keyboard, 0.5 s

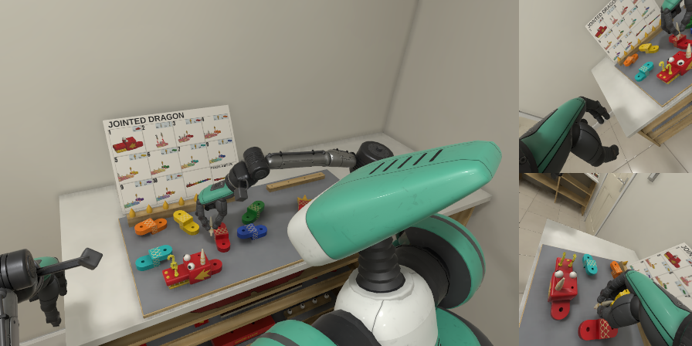R -93 615 717, -2 100 -1, -99 -2 12, 2, tips 15 38 124, 23 54 125, 6 55 126, -10 43 55, -22 42 51. L -335 554 408, 0 100 0, 40 0 -92, 49, tips 15 -15 125, 24 -79 126, 6 -78 125, -10 -40 66, -21 -39 60. Base. Camera 726, 3 53 85, 100 -6 0

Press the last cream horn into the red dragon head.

R> a29 r2 s53 e1 x1
